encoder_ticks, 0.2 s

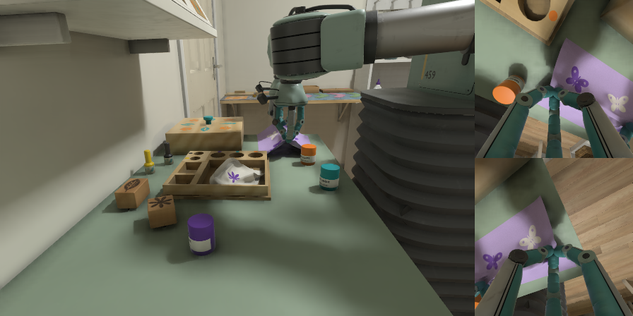R joints 100 68 -105 122 -121 99 -9, 395 -344 56, 0 0 -100, -85 -53 -1, 0, tips 0 -9 145, 6 4 145, -5 2 144. L joints 85 -11 -88 88 -133 114 33, 385 -162 55, 0 0 -100, 88 -47 0, 0, tips 0 7 147, 7 -4 148, -6 -3 146. Torso joints 263. Base. Camera 455 566 261, 10 -93 -35, -99 -10 -3
3186,2825,850,3438,671,3179,1941,0,0,-9,145,6,4,145,-5,2,144,3019,1925,1052,3050,537,3345,2425,0,0,7,147,7,-4,148,-6,-3,146,263,0,0,2048

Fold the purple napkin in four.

3214,2828,852,3443,693,3223,1925,0,0,-1,141,-4,-2,138,3,-2,139,3033,1924,1072,3053,562,3367,2414,0,0,-5,140,-10,6,137,7,4,137,262,0,0,2048
